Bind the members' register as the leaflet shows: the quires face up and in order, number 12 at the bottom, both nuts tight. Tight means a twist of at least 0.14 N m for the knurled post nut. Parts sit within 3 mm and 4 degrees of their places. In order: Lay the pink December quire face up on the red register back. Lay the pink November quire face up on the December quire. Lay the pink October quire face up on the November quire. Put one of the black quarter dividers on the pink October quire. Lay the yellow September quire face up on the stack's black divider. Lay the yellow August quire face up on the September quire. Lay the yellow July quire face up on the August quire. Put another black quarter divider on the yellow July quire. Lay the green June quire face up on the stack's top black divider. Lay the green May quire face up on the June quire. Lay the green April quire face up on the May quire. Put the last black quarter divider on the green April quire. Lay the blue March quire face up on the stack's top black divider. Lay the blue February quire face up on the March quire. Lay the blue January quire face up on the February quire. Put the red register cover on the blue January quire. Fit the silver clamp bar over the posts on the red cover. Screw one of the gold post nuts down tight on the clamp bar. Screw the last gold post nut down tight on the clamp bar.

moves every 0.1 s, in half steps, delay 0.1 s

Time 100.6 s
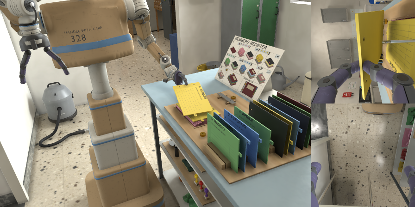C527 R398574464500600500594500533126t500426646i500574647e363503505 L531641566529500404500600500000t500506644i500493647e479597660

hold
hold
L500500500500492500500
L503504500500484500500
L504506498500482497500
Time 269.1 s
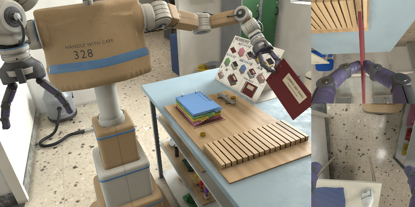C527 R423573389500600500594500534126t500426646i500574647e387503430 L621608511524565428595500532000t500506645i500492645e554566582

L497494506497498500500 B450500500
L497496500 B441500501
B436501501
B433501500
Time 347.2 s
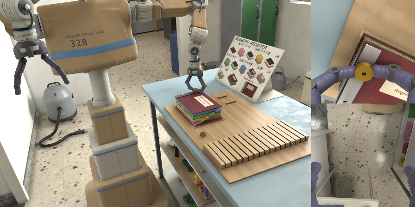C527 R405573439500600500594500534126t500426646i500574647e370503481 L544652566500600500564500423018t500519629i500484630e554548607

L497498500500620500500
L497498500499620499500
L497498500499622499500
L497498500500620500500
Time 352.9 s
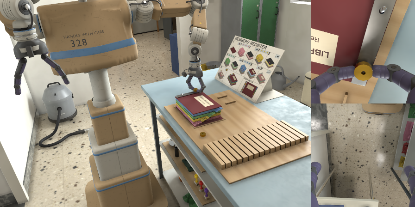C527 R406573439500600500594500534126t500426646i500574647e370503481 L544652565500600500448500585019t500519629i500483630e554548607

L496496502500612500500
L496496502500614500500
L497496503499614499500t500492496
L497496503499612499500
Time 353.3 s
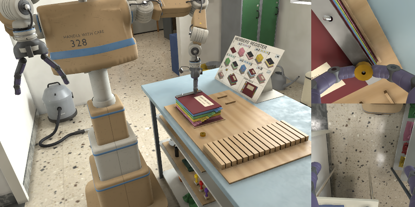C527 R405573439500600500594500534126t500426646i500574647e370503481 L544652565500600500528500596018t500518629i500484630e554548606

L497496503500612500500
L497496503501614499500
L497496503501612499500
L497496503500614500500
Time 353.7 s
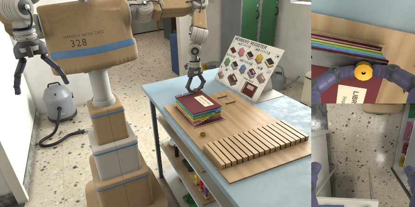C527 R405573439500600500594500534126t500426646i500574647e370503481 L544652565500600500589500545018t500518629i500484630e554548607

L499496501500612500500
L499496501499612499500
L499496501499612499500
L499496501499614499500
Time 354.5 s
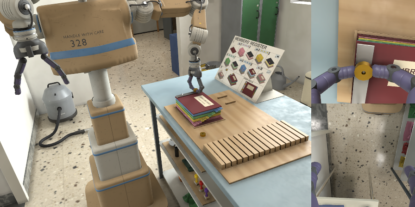C527 R405573439500600500594500534126t500426646i500574647e370503481 L544652566500600500538500407018t500518629i500484630e554548606

L500496500499614499500
L499496499499612499500
L499496499500614500500
L499496499500614500500
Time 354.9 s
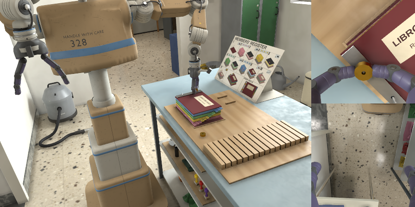C527 R405573439500600500594500534126t500426646i500574647e370503481 L544652566501600500458500409018t500518629i500484630e554548607

L497496500499610501500
L497496500499598501500
L497496500500580500500
L497496500500548500500
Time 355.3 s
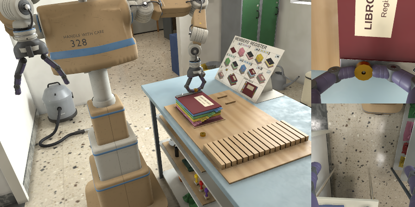C527 R405573439500600500594500534126t500426646i500574647e370503481 L544652566500600500406500465018t500518629i500484630e554548607

L496496499500518500500
hold
hold
L497496500500498500500t500496498i500508497
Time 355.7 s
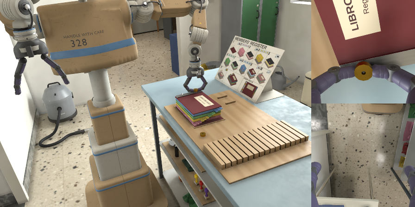C527 R405573439500600500594500534126t500426646i500574647e370503481 L544652566500600500401500487018t500518629i500484630e554548607

L497496500500490500500t500499500i500501500
L497496500500468500500t500502500i500498500
L497496500500442500500t500504500i500496500
L496498502500414500500t500506500i500494499
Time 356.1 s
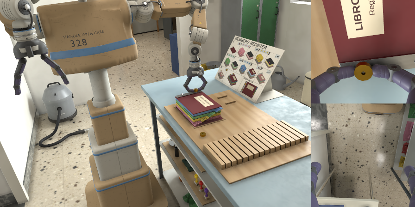C527 R405573439500600500594500534126t500426646i500574647e370503481 L544652565500600500404500471022t500520630i500482631e554548607

L497498503500392500500
L497496503500382500500t500501500i500497500
L497496503500380500500
L497496500501382499500
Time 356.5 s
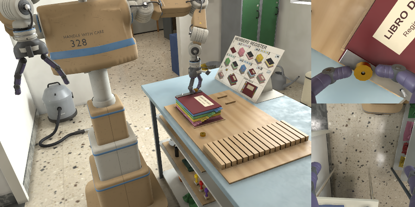C527 R405573439500600500594500534126t500426646i500574647e370503481 L544652565500600500452500412031t500525630i500477630e554547607

L497498500501382499500
L497498503500382500500
L497496503500382500500
L499496501500382500500
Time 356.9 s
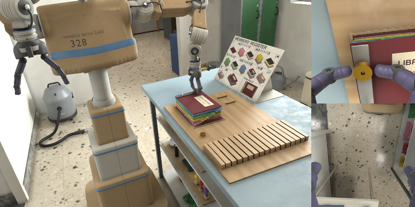C527 R405573439500600500594500534126t500426646i500574647e370503481 L544652566500600500535500406031t500524630i500476631e554548607

L497498500500380500500
L497498500500382500500
L496496502500382500500
L497496503500382500500
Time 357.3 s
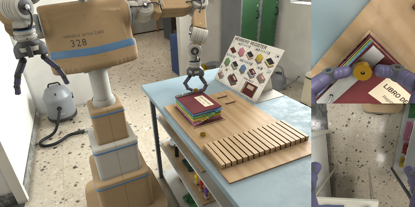C527 R405573439500600500594500534126t500426646i500574647e370503481 L544652565500600500594500467031t500524630i500476631e554548607

L499496501500380500500
L497498500500380500500
L496498502500384500500
L497496503500380500500
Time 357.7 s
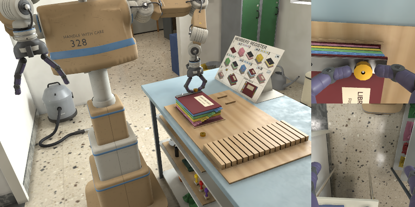C527 R405573439500600500594500534126t500426646i500574647e370503481 L544652565500600500586500551031t500524630i500476631e554548607

L499496501500380500500
L499498501500382500500
L497498500500380500500
L497496500500382500500
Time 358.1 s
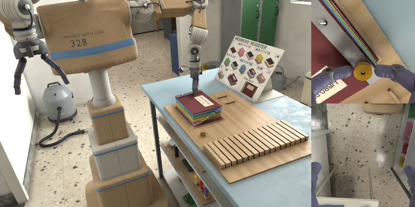C527 R405573439500600500594500534126t500426646i500574647e370503481 L544652566500600500518500598031t500524630i500476631e554548607

L496496502500380500500
L497496503500382500500
L499496501500386500500
L499498501499400499500
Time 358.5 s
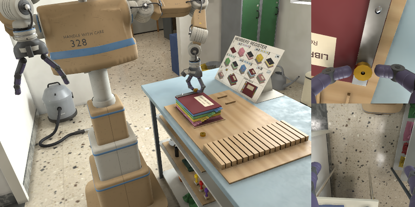C527 R405573439500600500594500534126t500426646i500574647e370503481 L544652566500600501436500576031t500524630i500476631e554548607

L497498500499420499500
L496496502500454500500
L497496503500482500500
hold
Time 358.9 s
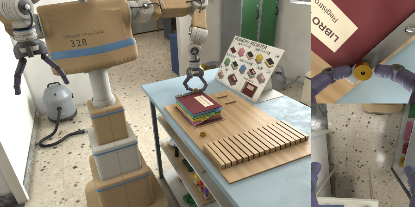C527 R405573439500600500594500534126t500426646i500574647e370503481 L544652565500600500407500537031t500524630i500476631e554548607

hold
L497498500500502500500t500494500i500505500
hold
Li500505500
L499496501500504500500t500502500i500505500
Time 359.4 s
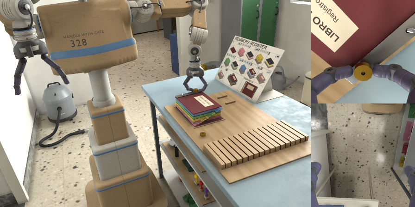C527 R405573439500600500594500534126t500426646i500574647e370503481 L544652565500600500407500538024t500520630i500480631e554548607

L499496501500514500500t500501500i500502499
L497496503500532500500t500497498i500507496
L497496503500564500500t500492496i500512493
L496496502500594500500t500496498i500507496
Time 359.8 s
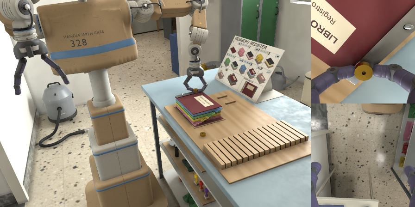C527 R405573439500600500594500534126t500426646i500574647e370503481 L544652565500600500412500548021t500520630i500482630e554548607

L496496502500610500500t500496499i500507498
L496496502500614500500i500508497
L497496503499614499500t500494498i500510496
L497498503499614499500t500494497i500512494
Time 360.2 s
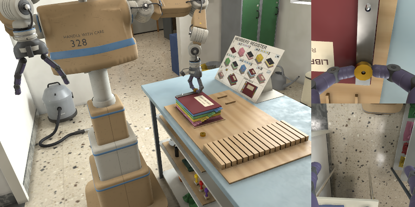C527 R405573439500600500594500534126t500426646i500574647e370503481 L544652565500600500468500595019t500519630i500483630e554548607

L497498503500612500500t500493496i500513493
L497498503500612500500t500492496i500515492
L497498503500614500500
L497496503500614500500
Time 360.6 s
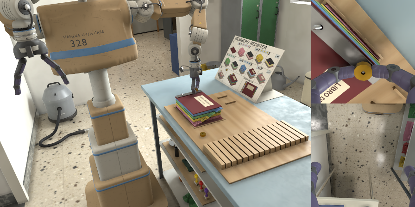C527 R405573439500600500594500534126t500426646i500574647e370503481 L544652565500600500547500588018t500518629i500483630e554548607

L497496503500612500500
L499498501500612497500
L499498501500614497500
L499496501500612500500
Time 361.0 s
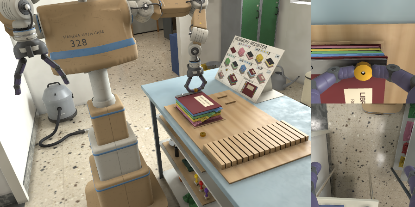C527 R405573439500600500594500534126t500426646i500574647e370503481 L544652565500600500597500525018t500518629i500483630e554548607

L499496501500614500500
L499498501500614500500
L499498501500612500500
L499496501500616500500
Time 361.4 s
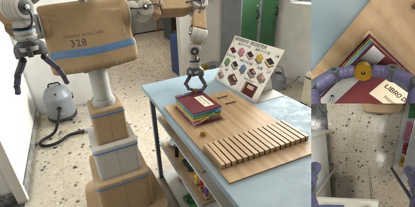C527 R405573439500600500594500534126t500426646i500574647e370503481 L544652565500600500585500447018t500518629i500483630e554548607

L499496501499614499500
L499498501499612499500
L499498501500612500500
L499498501500614500500
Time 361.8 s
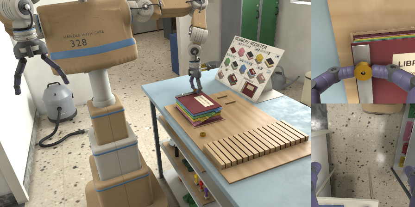C527 R405573439500600500594500534126t500426646i500574647e370503481 L544652566500600500518500402018t500518629i500483630e554548607

L499496501500614500500
L497496500500614500500
L497498500500612500500
L497498500500612500500
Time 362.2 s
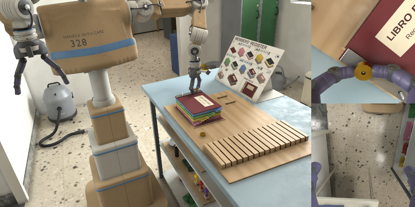C527 R405573439500600500594500534126t500426646i500574647e370503481 L544652566500600500440501420018t500518629i500483630e554548607

L497498500500596500500
L497498500499578501500
L497496500499546501500
L496496502500518500500
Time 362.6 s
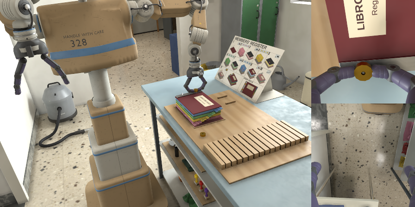C527 R405573439500600500594500534126t500426646i500574647e370503481 L544652565500600500402500478018t500518629i500483630e554548607

hold
Lt500494496i500512494
Lt500495497i500510495
L497498500500498500500t500498499i500504499
L497498500500492500500t500501500i500499500
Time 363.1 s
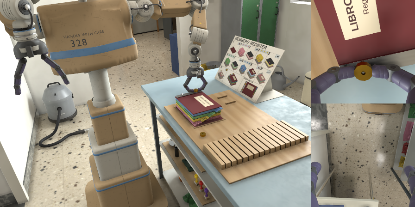C527 R405573439500600500594500534126t500426646i500574647e370503481 L544652566500600500401500486018t500518629i500483630e554548607

L496496502500468500500t500503500i500497500
L497498503499442499500t500505501i500496500
L497498503500414500500t500504500
L497496503500394500500t500502500i500498500
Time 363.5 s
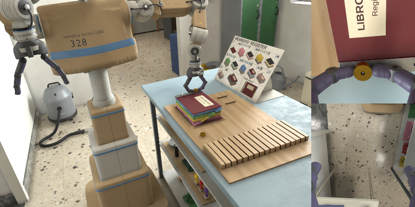C527 R405573439500600500594500534126t500426646i500574647e370503481 L544652565500600500406500465025t500521629i500480630e554548607

L499496501500384500500i500498500
L499498501500380500500
L497498500500382500500
L497496500500382500500
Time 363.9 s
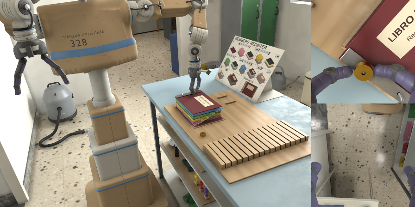C527 R405573439500600500594500534126t500426646i500574647e370503481 L544652566500600500462500407029t500523629i500478630e554548607

L497496503500382500500
L497496503500380500500
L496498502500380500500
L497498500500382500500
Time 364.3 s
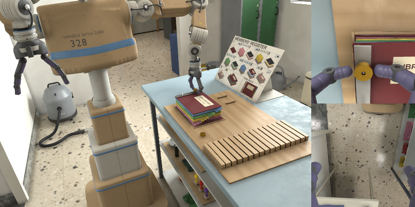C527 R405573439500600500594500534126t500426646i500574647e370503481 L544652566500600499546500411030t500523629i500477630e554547607

L499496501500384500500
L499496501501380501500
L497496500501380501500
L497498500500380500500
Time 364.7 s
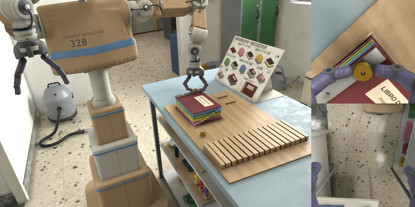C527 R405573439500600500594500534126t500426646i500574647e370503481 L544652566500600500597500477030t500523629i500477630e554548607

L497498503500382500500
L497496503500382500500
L497496503500382500500
L499498501500380500500
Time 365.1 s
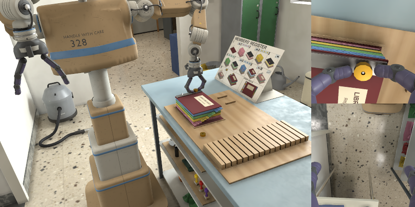C527 R405573439500600500594500534126t500426646i500574647e370503481 L544652565500600500580500559030t500523629i500477630e554548607

L499498501500380500500
L497496500500382500500
L496496502500382500500
L497496503500382500500
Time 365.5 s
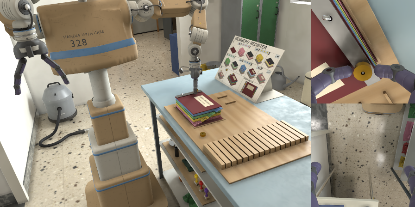C527 R405573439500600500594500534126t500426646i500574647e370503481 L544652565500600500506500600030t500523629i500477630e554548607

L499498501500380500500
L499498501500384500500
L496496502500398500500
L497496503500418500500
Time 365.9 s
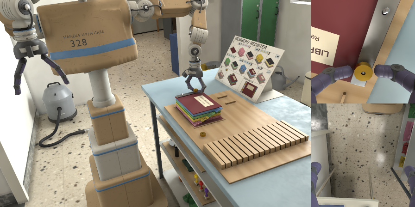C527 R405573439500600500594500534126t500426646i500574647e370503481 L544652565500600500429500570030t500523629i500477630e554548607

L499496501500454500500
hold
hold
L496498502499500499500
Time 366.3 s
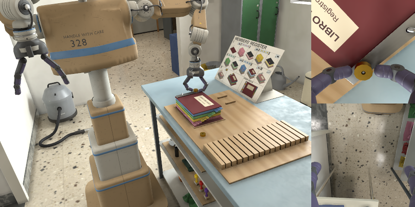C527 R405573439500600500594500534126t500426646i500574647e370503481 L544652566500600500407500538030t500523629i500477630e554548607

hold
hold
Lt500494500i500505500
hold
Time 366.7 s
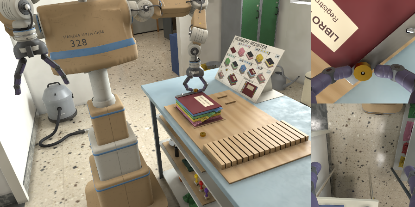C527 R405573439500600500594500534126t500426646i500574647e370503481 L544652565500600500407500538030t500523629i500477630e554548607

L499496501500502500500i500505500
L499496501500504500500t500502500i500501500
L499498501500514500500t500499498i500506497
L499498501500532500500t500494496i500511494
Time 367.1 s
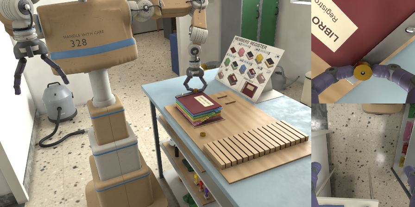C527 R405573439500600500594500534126t500426646i500574647e370503481 L544652566500600500408500539023t500520630i500480631e554548607

L497496503500568500500t500491496i500514493
L497496503500602500500
L497496503500618500500t500491497i500514494
L496496502500622500500
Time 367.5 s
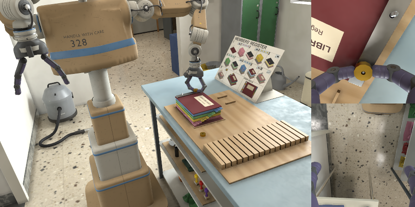C527 R405573439500600500594500534126t500426646i500574647e370503481 L544652566500600500443500582019t500518629i500483629e554548607

L497496503499624499500i500514493
L497496503499624499500t500492496
L497496503500622500500
L497496503501622499500
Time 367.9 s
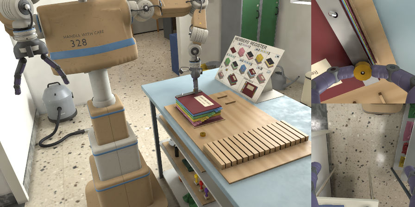C527 R405573439500600500594500534126t500426646i500574647e370503481 L544652566500600500518500598018t500517629i500483630e554547607

L497496503500622500500
L497496503500620500500
L497496503500622500500
L497496503499622499500
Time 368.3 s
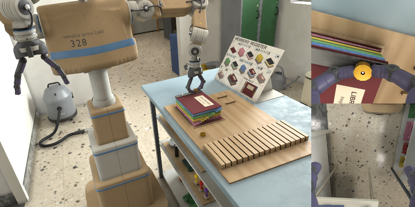C527 R405573439500600500594500534126t500426646i500574647e370503481 L544652565500600500588500548018t500517629i500483630e554548607

L497496503499622499500
L497496503499624499500
L497496503500622500500
L497496503501620499500
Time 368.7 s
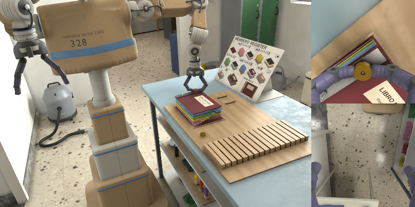C527 R405573439500600500594500534126t500426646i500574647e370503481 L544652565500600500592500462018t500517629i500483630e554548607

L497496503499624499500
L499496501499622499500
L500496503500624500500
L499496501500622500500
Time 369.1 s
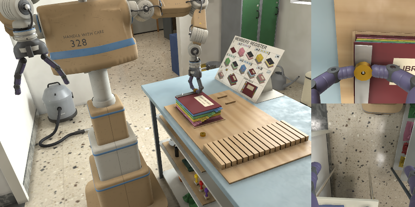C527 R405573439500600500594500534126t500426646i500574647e370503481 L544652565500600500529500404018t500518629i500483630e554548607

L499496501499622499500
L499496501499620499500
L499496501500622500500
L499496501500620500500
